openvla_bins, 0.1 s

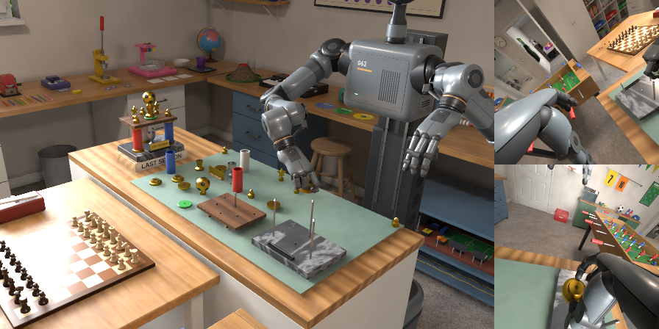R 176 72 1368, 21 84 51, 36 42 -84, 25, tips 17 18 108, 26 74 109, 6 45 64, -14 43 56. L 437 -8 1141, -2 91 41, 73 -26 63, 96, tips 17 13 122, 29 -106 123, 6 -107 125, -18 -107 121. Base. Camera 799, 2 -91 -40

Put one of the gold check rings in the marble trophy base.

131 132 121 128 129 129 25 128 128 128 128 128 128 128 128 128 128 128 128 128 128 128 128 128 128 255 128 128 128 128 128 128 128 128 128 128 128 128 128 128 128
